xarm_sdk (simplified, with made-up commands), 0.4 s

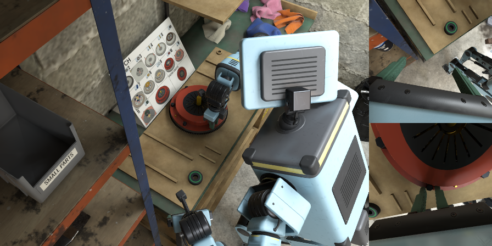R 426 -20 72, 0 0 -100, -1 -100 0, 21. L 289 398 154, 33 -35 -88, -72 -70 0, 110. Base. Camera 89 724 1237, 31 -48 -82, -84 -55 0
right.set_servo_cartesian([426.3, -19.7, 71.7, -179.9, 0.1, -0.5])
right.set_gripper_position(159)
left.set_servo_cartesian([288.7, 398.3, 154.4, 179.8, -28.6, -45.9])
left.set_gripper_position(850)
base.move(0.0, 0.0, 0.0)

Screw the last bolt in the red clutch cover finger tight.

right.set_servo_cartesian([426.2, -19.8, 72.7, -179.8, 0.0, 0.8])
right.set_gripper_position(0)
left.set_servo_cartesian([288.5, 398.3, 154.2, 179.8, -28.6, -45.9])
